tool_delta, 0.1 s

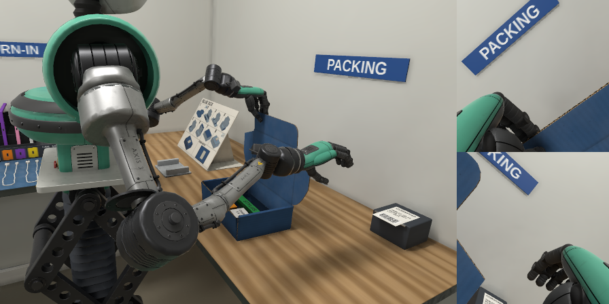R 282 290 794, 67 68 31, 61 -74 29, 46, tips 15 16 124, 21 77 125, 4 77 125, -13 79 121, -27 80 110. L 124 212 1088, 40 90 19, -82 44 -38, 0, tips 15 -37 125, 21 -51 125, 4 -53 125, -13 -53 122, -28 -55 110. Base. Camera 524, 1 30 95, 100 -4 0

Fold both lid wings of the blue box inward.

R500500500500500500501t500499500m500500500r500500500l500500500 L500513498520501499501t503470486i499512494m500504498r500503499l502504498 B500500500
